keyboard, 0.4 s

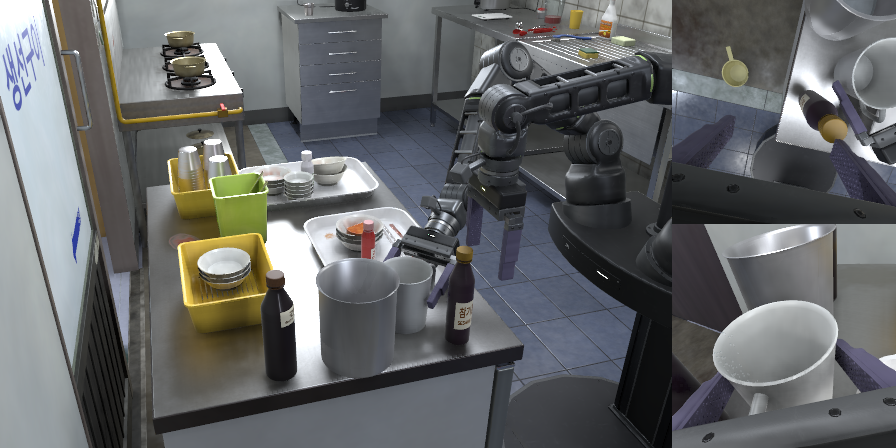R 128 700 1056, -51 42 -75, -83 0 56, 110. L 260 560 956, 0 100 0, -27 0 96, 110. Camera 777, -1 46 89, 100 1 0

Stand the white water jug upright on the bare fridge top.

R> d14 r10 w18
